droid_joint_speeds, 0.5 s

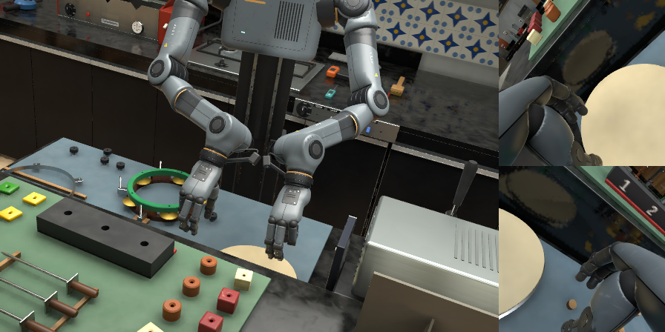R joints 32 15 -47 76 -2 -76 75, 633 -72 103, 0 0 -100, 93 -36 0, 56, tips 17 10 124, 27 83 125, 6 83 125, -13 40 67. L joints 34 24 -44 75 13 -55 33, 680 122 111, 7 13 -99, -97 25 -4, 56, tips 17 -11 123, 27 -83 125, 6 -83 125, -13 -40 67. Torso joints 938. Base. Camera 1632 65 815, -88 -4 -48, -12 98 14

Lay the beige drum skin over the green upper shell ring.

[0.24, -0.32, -0.07, -0.72, -0.05, 0.19, 0.31, 0.42, 0.000, 0.000, 0.000, 0.000, 0.000, 0.000, 0.000, 0.000, 0.000, 0.000, 0.000, 0.000, 0.32, -0.16, -0.03, -0.90, 0.19, 0.46, -0.21, 0.42, 0.000, 0.000, 0.000, 0.000, 0.000, 0.000, 0.000, 0.000, 0.000, 0.000, 0.000, 0.000, 0.000, 0.000, 0.000, 0.000]
